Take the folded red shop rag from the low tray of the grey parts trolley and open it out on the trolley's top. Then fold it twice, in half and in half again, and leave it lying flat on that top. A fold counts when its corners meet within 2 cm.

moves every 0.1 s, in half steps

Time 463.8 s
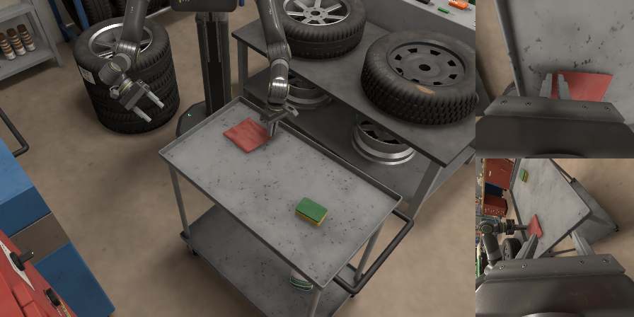C549 R420766536571562466430568478070e379756625 L529802542490599491426487434011e540758619

L503506508502500498500
L503510506
L500510504
L500508502
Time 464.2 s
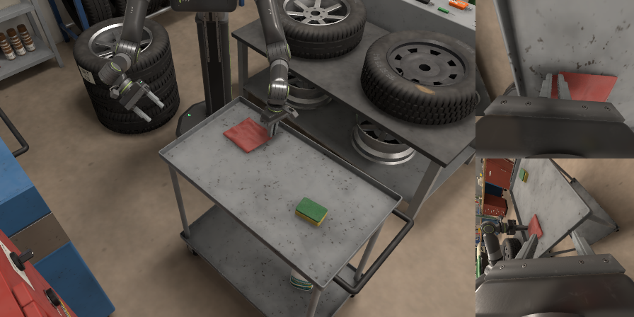C549 R420766536571562466430568478070e379756625 L530804543491599492426488434011e540758620

L500506502
hold
L500506502500500500497
hold
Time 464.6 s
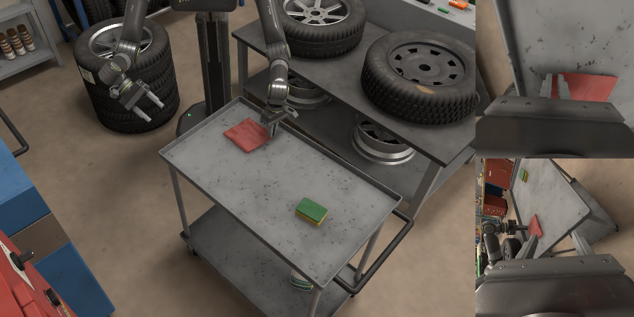C549 R419766536571562466430568478070e379755625 L530804543491599492426488434011e540758620

L500504502
L500504502500500500506
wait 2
L500504504500500500497
L500504504498500502500
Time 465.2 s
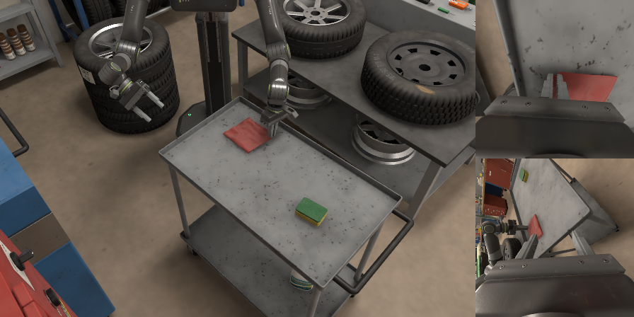C549 R419766536571562466430568478070e379755625 L530804543491599492426488434007e540758620

L503504506496500504500
L505504506495500507500
L505504506495500507500
L505504508493500509500
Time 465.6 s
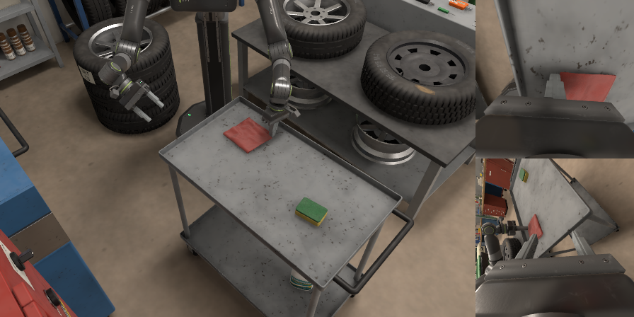C549 R419766536571562466430568478070e379756625 L530804543486598488426481435000e542759622

L505504506491500509500
L503504506495500507500
hold
L502506504
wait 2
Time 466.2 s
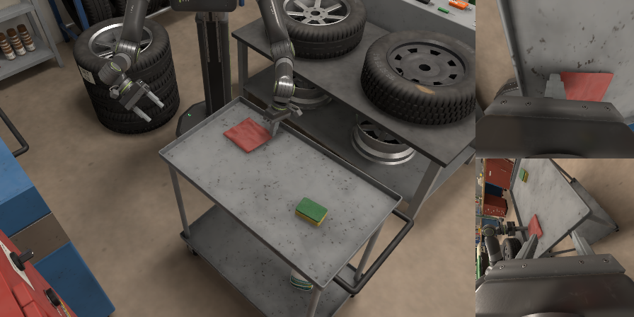C549 R419766536571562466430568478070e379755625 L531804543482597484427476436000e545760625

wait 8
L502498504
L502490504
L500482502
L498474502
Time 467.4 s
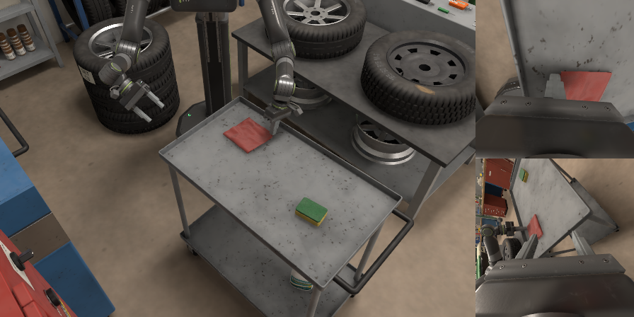C549 R420766536571562466430568478070e379756625 L531802543482597485427477436000e545759625

L496464498500500498500
L493458493502502496540
L488452483505504493540
L481448474509504489540
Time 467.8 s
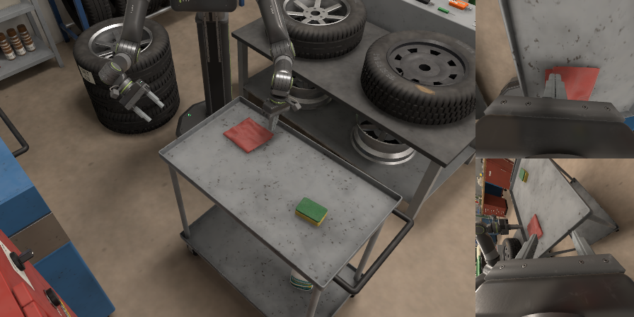C549 R420766536571562466430568478070e379756625 L529792540486598488425481436008e544757620

L479448472511504487540
L481450474509504489540
L484456480507504491540
L488466485505502491540
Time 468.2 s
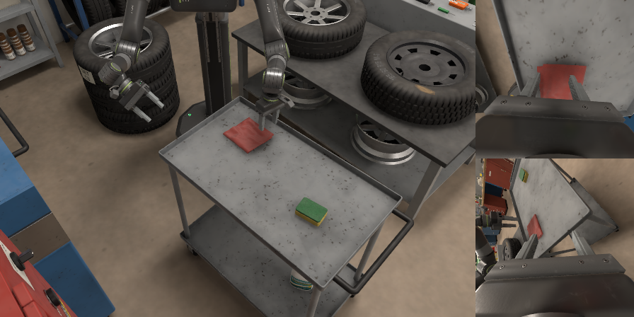C549 R419766536571562466430568478070e379756625 L525782535494600494422492438065e537749609

L493480493504502496532
hold
hold
hold
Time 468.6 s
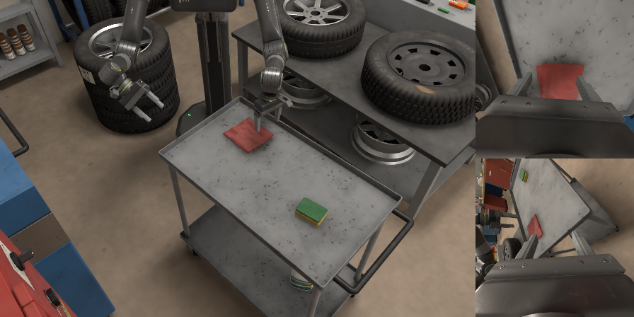C549 R420766536571562466430568478070e379756625 L524781534495600496422493438090e536747606

L500508500500490500486
L498516500500480498500
L494524501502474498500
L494528499502470500500
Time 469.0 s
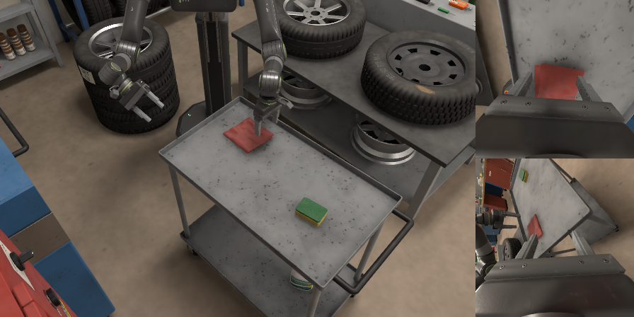C549 R419766536571562466430568478070e379756625 L524785533497600496433495426090e534748607

L494530497502468500500
L492530499502466498500
L492530499502466498500
L494530501502468498500
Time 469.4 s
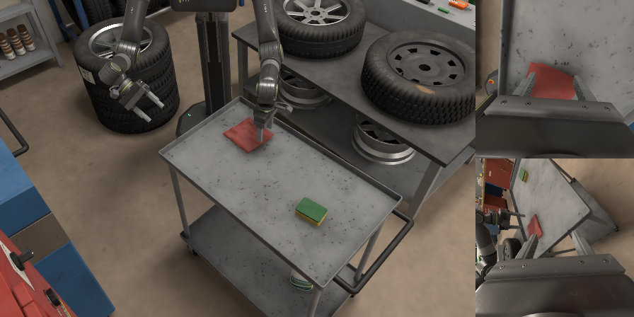C549 R419766536571562466430568478070e379756625 L522793532499600497454497411076e531749606

L494532501500474500500
L496532500500480500500
L498528502
L500522502500496500500
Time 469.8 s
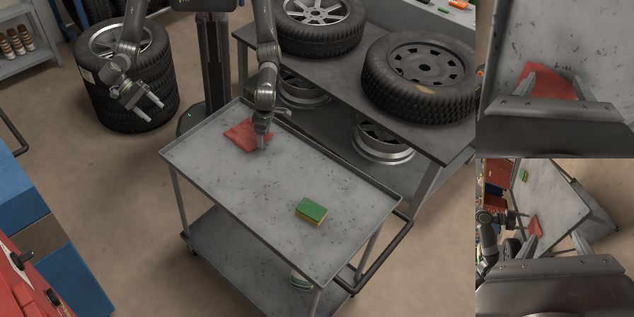C549 R419766536571562466430568478070e379756625 L521800532499600498465498406076e529749607

L500518502
L500512504
L500506502
hold
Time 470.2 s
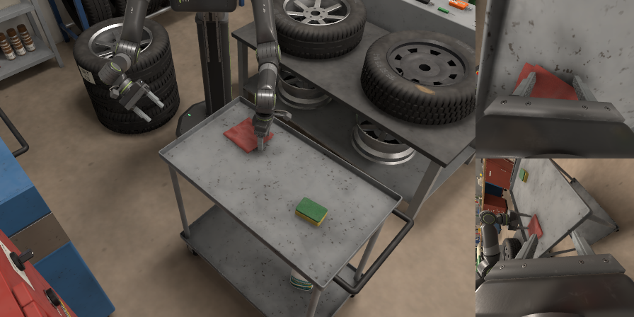C549 R419766536571562466430568478070e379756625 L522803532499600498466498406076e529750607

hold
hold
L500500504
L500504504500502500500
L498506502
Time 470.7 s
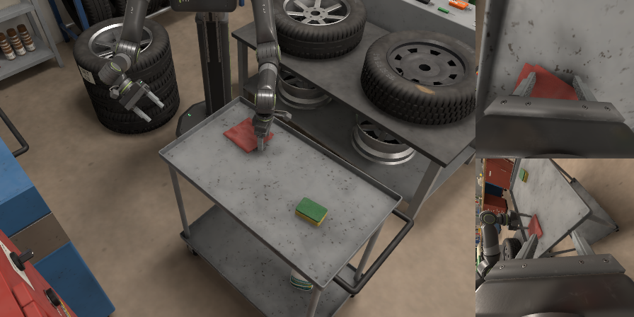C549 R419766536571562466430568478070e379756625 L522803532499600498465498406076e528750607

L498504502
L500502502
hold
L500502502498500500496
hold
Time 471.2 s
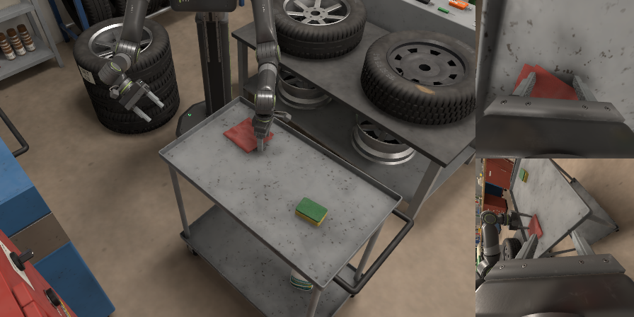C549 R419766536571562466430568478070e379756625 L521804532499600498465498406076e528749607

L500502504500500500492
L501502506
L501502506498500500496
L503502508
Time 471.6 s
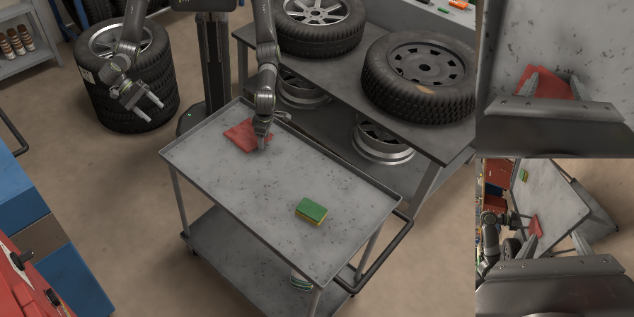C549 R419766536571562466430568478070e379756625 L522804533500600498465498406064e528750607

L503502508498500502495
L503502508
L503502508500500500496
L503502510
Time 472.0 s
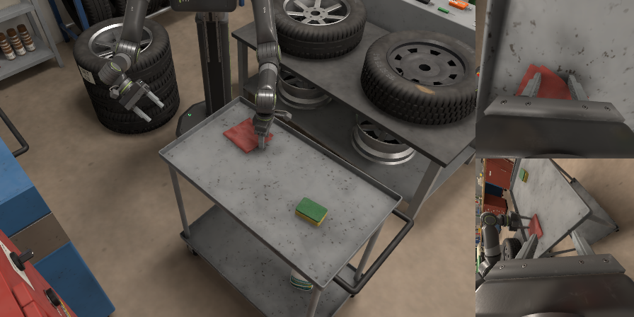C549 R419766536571562466430568478070e379756625 L522804533499600498464497407055e529751608

L503502508500500500496
L503504508
L503504508498500500495
L503502510
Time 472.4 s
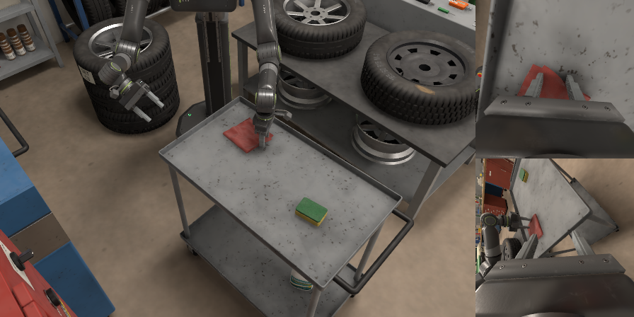C549 R419766536571562466430568478070e379756625 L522804534499600497464497407046e529752609

L503502510500500500497
L503504508
L503504508498500500496
L503504510
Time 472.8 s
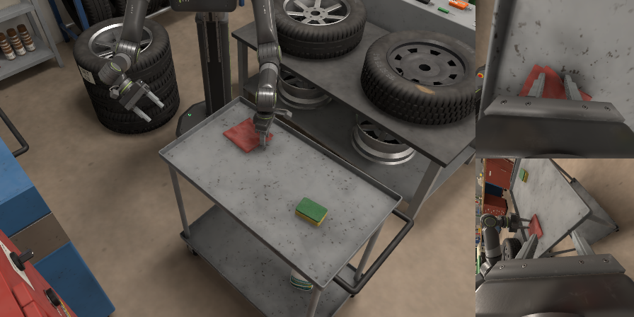C549 R419766536571562466430568478070e379756625 L523804535499600497464497407039e530753610

L503504510
L503504508
L503504508
L503504506
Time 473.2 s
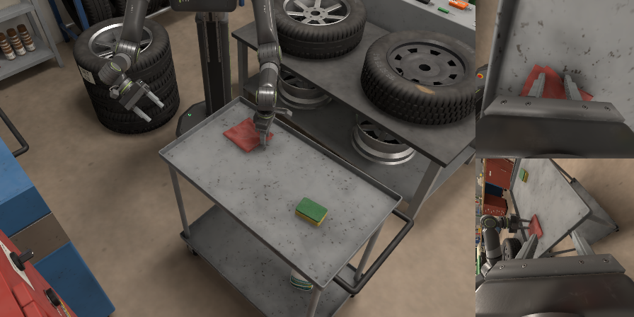C549 R419766536571562466430568478070e379756625 L523804536499600497464497407039e530754611

hold
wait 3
L502504504502500502500
L502506504506500499500
L502506504508500499500
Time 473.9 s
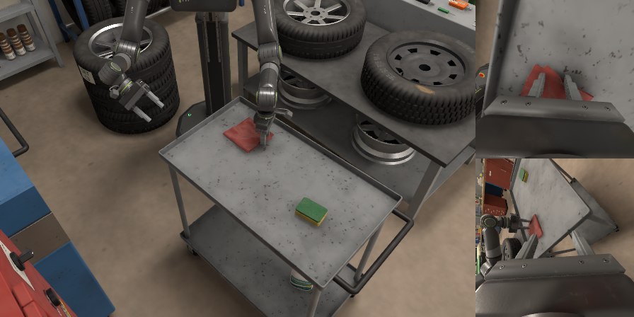C549 R419766536571562466430568478070e379756625 L523804536499600499464499407039e530752610

L500504504510500497500
L500504504508498497500
L500504504
L501504506
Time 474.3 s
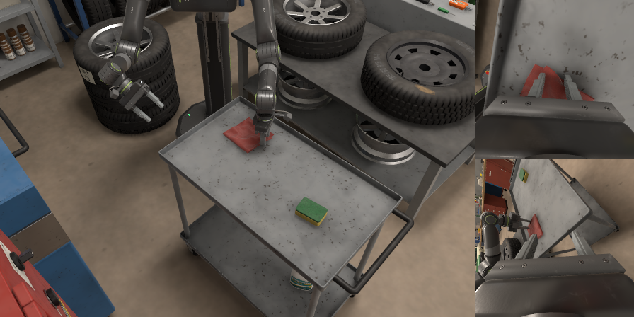C549 R419766536571562466430568478070e379756625 L523804536501600504465504407039e529750608

hold
L500506504500500500504
hold
L501506506500500500507
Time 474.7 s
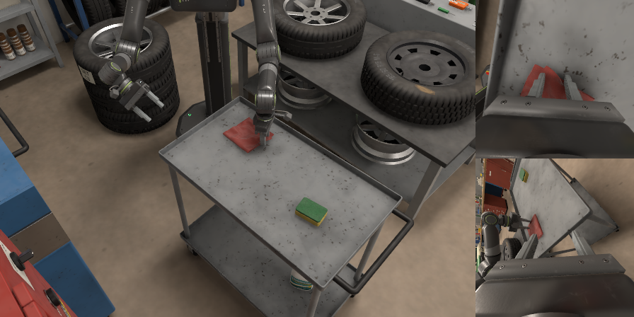C549 R419766536571562466430568478070e379756625 L523804536501600504465504407039e529750607

L503508508
L503506508500500502511
L503506510
L503508510498500500500
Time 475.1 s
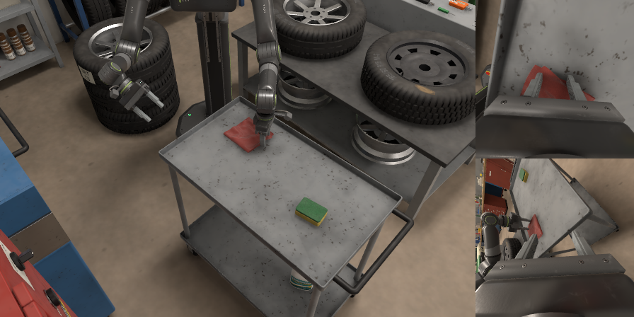C549 R419766536571562466430568478070e379756625 L523804537501600504464504407049e529751608

L503508510
hold
L503506508
hold
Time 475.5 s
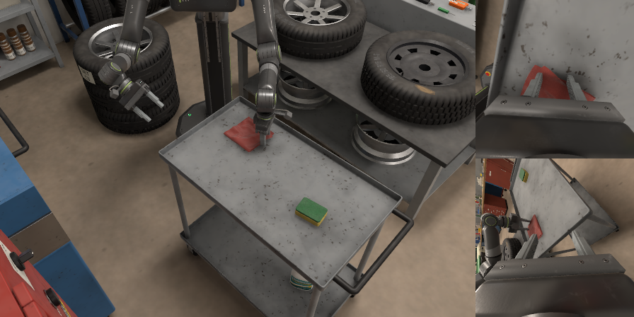C549 R419766536571562466430568478070e379756625 L523804538501600503464503407049e529752609

hold
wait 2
L501506506502500500500
L501506506504500500500
hold
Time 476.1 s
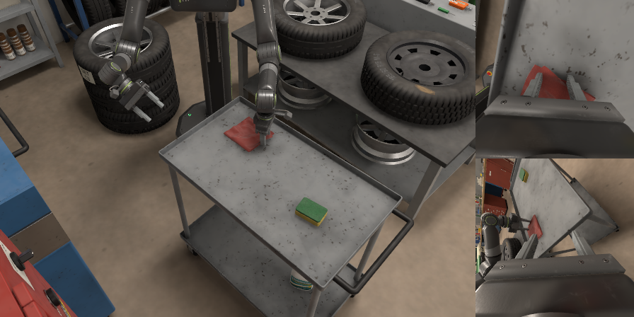C549 R419766536571562466430568478070e379756625 L523804538501600504464505407049e529751609

hold
hold
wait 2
L500508504502500500504
hold
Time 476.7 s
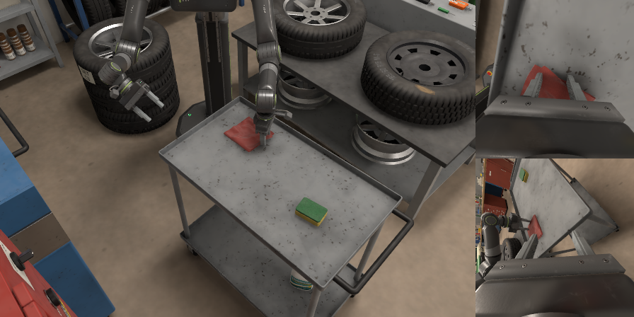C549 R419766537571562466430568478070e379756625 L523804538501600505464505407049e529751608

L501506506500500500508
L503506508
L503508508502500500504
L503508510
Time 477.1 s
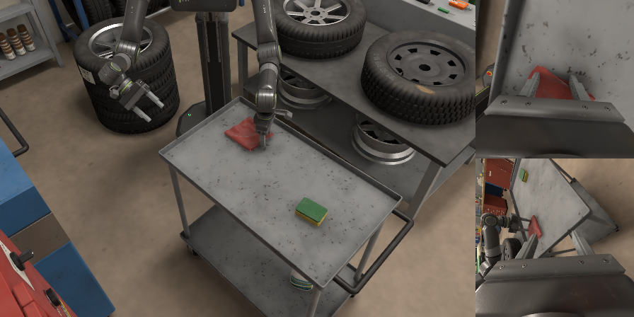C549 R419766536571562466430568478070e379755625 L524804538501600504464504407061e529751609

L503508510
L503506512500500500500
hold
L503508508
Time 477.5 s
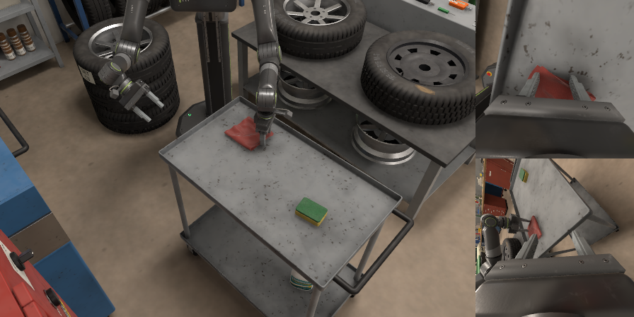C549 R419766536571562466430568478070e379756625 L524804539501600504464504407061e530752610

hold
hold
L503508506502498500504
hold
L503508508500500500508
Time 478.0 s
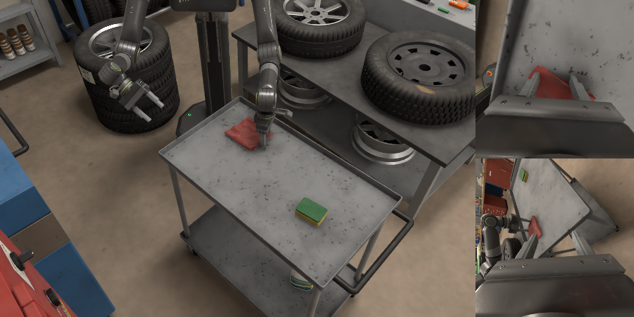C549 R419766536571562466430568478070e379756625 L524804539501600504465504407061e530752610

hold
L503508510
L503508510
L503508510
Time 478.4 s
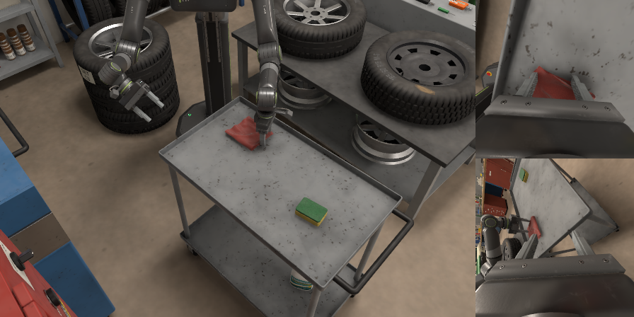C549 R419766536571562466430568478070e379756625 L524804540501600503464503407068e530753611

hold
L503508508
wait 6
L503506506498500502500
L503504506494500503506
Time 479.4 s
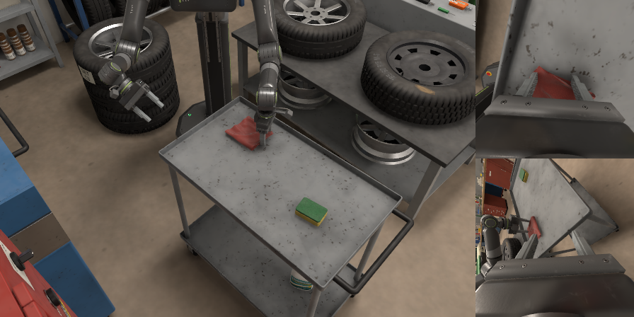C549 R419766536571562466430568478070e379756625 L524804540500600503464503407068e531754612

L503504506492500503500
L503504506492500503513
L502506502
L500506498498498500507
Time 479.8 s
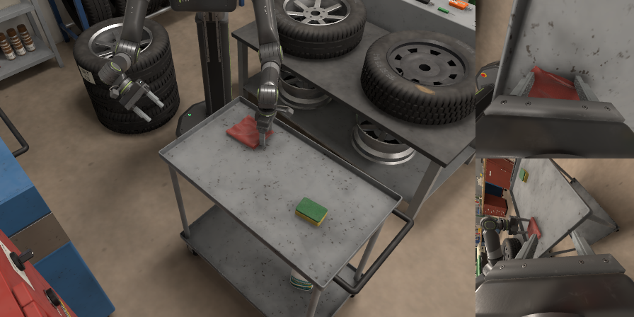C549 R419766536571562466430568478070e379756625 L524804540499600498464498407081e532755614

L500506496
L500506496498500502507
L497504494
L498504496
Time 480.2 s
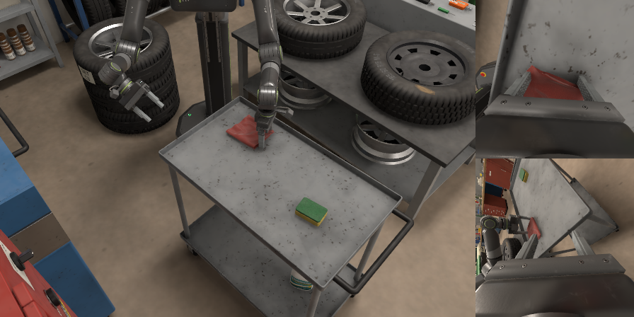C549 R419766536571562466430568478070e379755625 L524804538499600499464498407095e531754612

L498506496498500500500
L498504496
hold
L500504498
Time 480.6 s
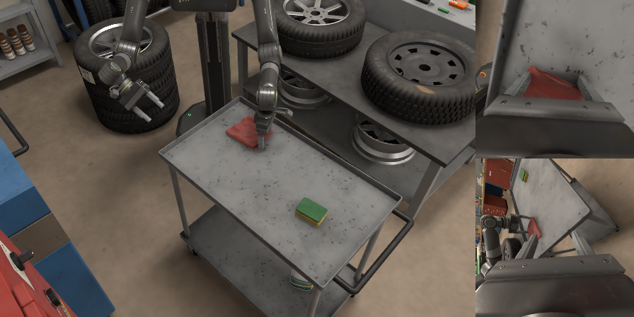C549 R419766536571562466430568478070e379755625 L523804537499600499464499407096e530753611

hold
hold
L500502502
L500496502
L500490502
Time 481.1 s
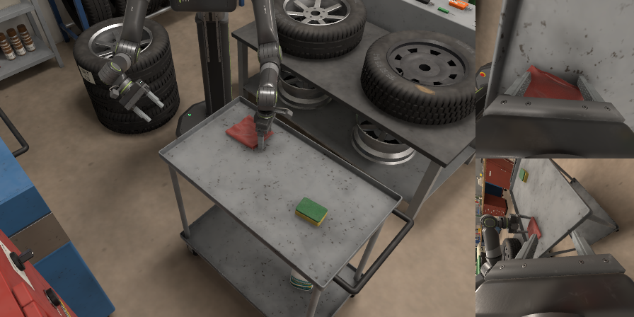C549 R419766536571562466430568478070e379756625 L523803537499600499464498407095e530753611

L502482502
L500476504
L500472504
L500468502500502500500
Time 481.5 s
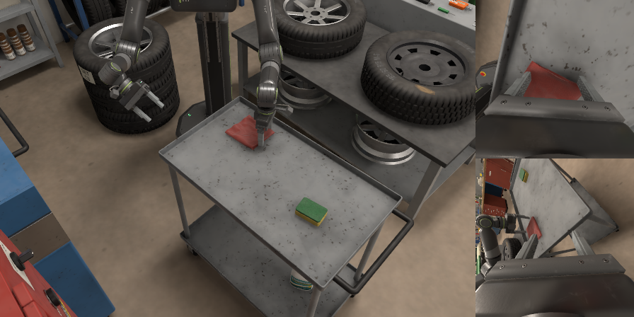C549 R419766536571562466430568478070e379756625 L523799537499600498465497407095e531753611

L500460498498512500500
L497454494496520502500
L497452492498526502500
L497452492498530502500
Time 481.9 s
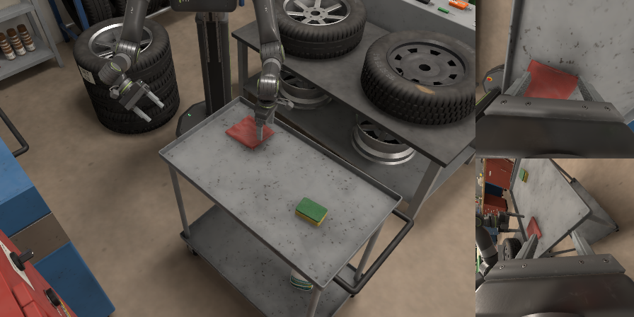C549 R419766536571562466430568478070e379756625 L523791536498600496455496411095e533751609

L497452492496530502500
L497456492496526502500
L497464494498522502500
L498470496498520500500
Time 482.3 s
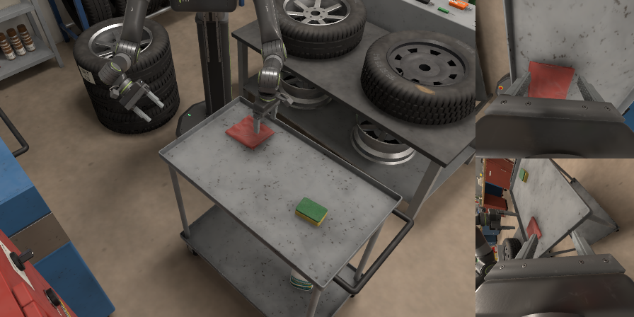C549 R419766536571562466430568478070e379756625 L522780534495600495435493424095e534747606

L498482498
hold
hold
hold
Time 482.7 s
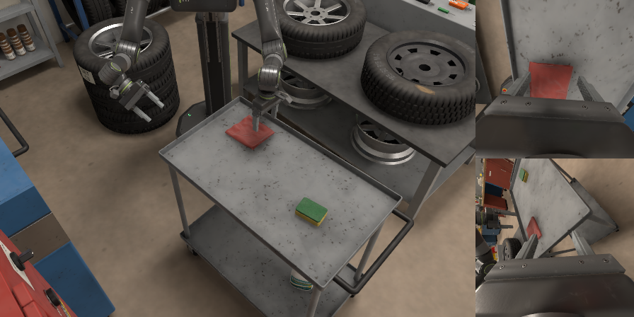C549 R419766536571562466430568478070e379756625 L522778533495600495432493427095e534747605

L497516506496500502500
L491534511494502505500
L488548515495502507500
L486554516493500507500
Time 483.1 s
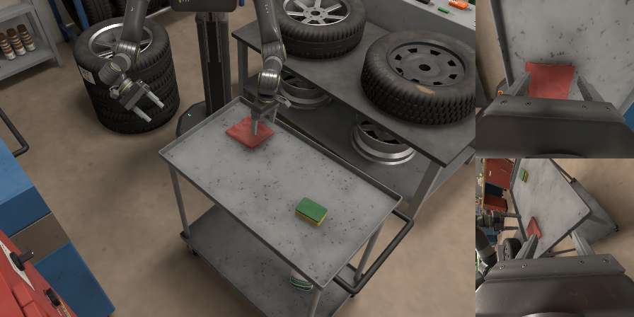C549 R419766536571562466430568478070e379756625 L520787535491599491431487428095e534751609

L488556515492500505500
L491548513494502503500
L495538509
L498530504
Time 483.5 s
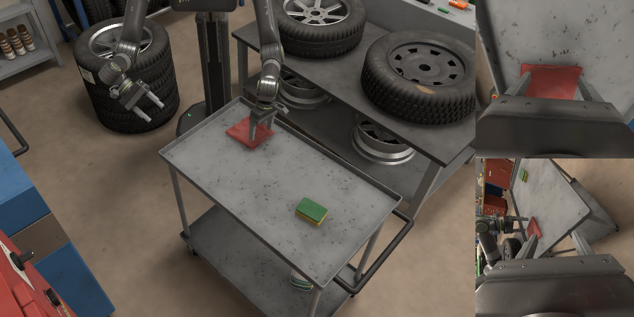C549 R419766536571562466430568478070e379756625 L518797537489599488431484429095e533756615

L500520502
L500514502
L500508502
hold
